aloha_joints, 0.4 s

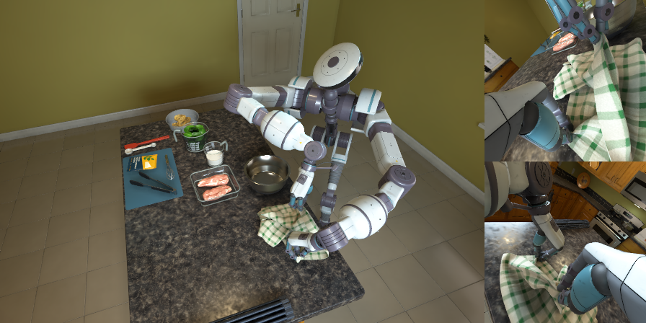R joints 144 22 -107 105 72 -81 100, 744 55 134, -1 1 -100, 97 -25 -1, 0, tips 22 48 153, 31 65 155, 6 60 153. L joints 113 27 -76 56 112 -79 -67, 900 111 21, 0 0 -100, 5 100 0, 0, tips 21 -47 154, 31 -63 155, 4 -59 153. Torso joints 383. Camera 1636 254 1156, -67 -36 -65, -45 89 -3
[1.973, 0.473, -1.332, 0.979, 1.956, -1.375, -1.171, 0.00, 0.021, -0.047, 0.154, 0.031, -0.063, 0.155, 0.004, -0.059, 0.153, 2.517, 0.378, -1.863, 1.833, 1.262, -1.415, 1.739, 0.00, 0.022, 0.048, 0.153, 0.031, 0.065, 0.155, 0.006, 0.060, 0.153, 0.383]

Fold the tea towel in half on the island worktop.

[1.980, 0.491, -1.324, 1.006, 1.950, -1.364, -1.131, 0.00, 0.026, -0.086, 0.135, 0.028, -0.035, 0.141, 0.007, -0.050, 0.148, 2.529, 0.389, -1.851, 1.849, 1.266, -1.426, 1.753, 0.00, 0.026, 0.084, 0.136, 0.029, 0.038, 0.142, 0.007, 0.050, 0.147, 0.383]
